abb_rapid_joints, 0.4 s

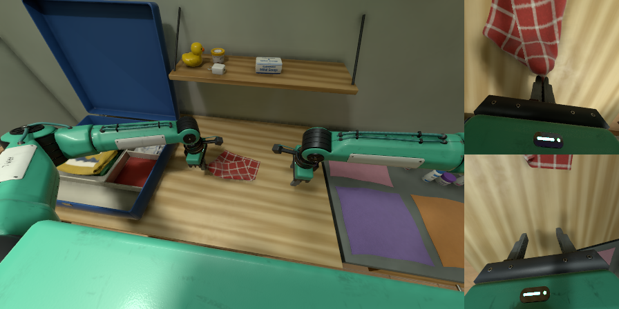R joints 88 43 -107 122 69 -74 -7, 495 -163 102, 17 -1 -99, 99 0 17, 60. L joints 68 48 -88 112 73 -76 -24, 511 191 52, 1 -12 -99, -100 -3 -1, 3. Torso joints 643. Base. Head 9 52. Camera 130 12 647, 61 9 -79, 15 -99 0
T_ROB_R: MoveAbsJ [88.2,43.3,-107.1,121.6,68.8,-74.0,-7.4], vmax, fine, tool0;
T_ROB_R: g_MoveTo 60.2;
T_ROB_L: MoveAbsJ [68.2,48.5,-88.2,111.9,73.0,-75.6,-24.3], vmax, fine, tool0;
T_ROB_L: g_MoveTo 2.6;
Set_torso [642.7];
Set_base [0.0,0.0,0.0];
Set_head [8.7,51.5];

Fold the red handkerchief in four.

T_ROB_L: MoveAbsJ [68.1,49.8,-88.2,112.4,73.6,-75.8,-26.7], vmax, fine, tool0;
T_ROB_L: g_MoveTo 0.0;
Set_head [8.5,51.5];
